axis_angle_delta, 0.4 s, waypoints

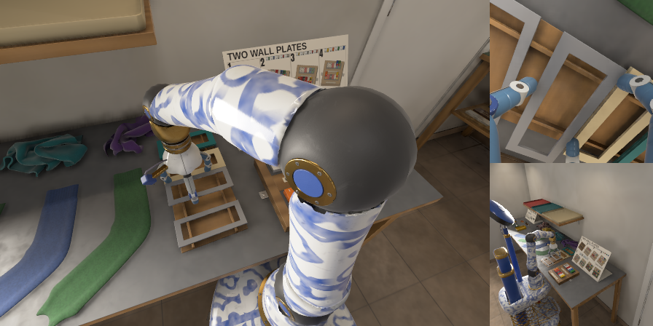R 375 178 50, 1 1 -100, 100 9 1, 103, tips 0 -51 147, 54 33 146, -54 33 146. Base. Head -16 50. Camera 14 130 535, 62 -18 -77, -28 -96 0

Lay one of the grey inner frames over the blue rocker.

position: 1.5 -14.3 3.8; rotation: -0.24 0.91 -0.35 4.9; gripper: 8.8; thumb: 0.0 0.5 0.0; index: 0.0 -0.2 0.0; middle: 0.0 -0.2 0.0
base: 0.0 0.0 0.0
head: -0.2 0.0
